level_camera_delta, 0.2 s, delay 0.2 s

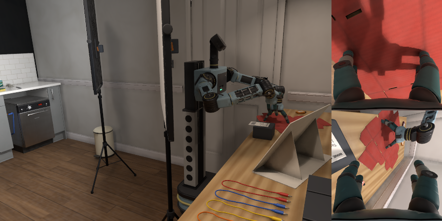R 660 373 1500, 55 57 61, 38 -82 42, 112, tips 19 -66 131, 19 66 131, -19 66 131, -19 -66 131. L 781 562 1754, 1 100 0, 88 -1 -47, 112, tips 18 75 127, 19 -77 126, -19 -77 126, -19 77 126. Base. Camera 1392, -1 25 97, 100 4 0

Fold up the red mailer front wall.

R500500500t500500500i500500500m500500500r500500500 L496503503500504500500t500498501i500502502m500504502r500504497 B500500500
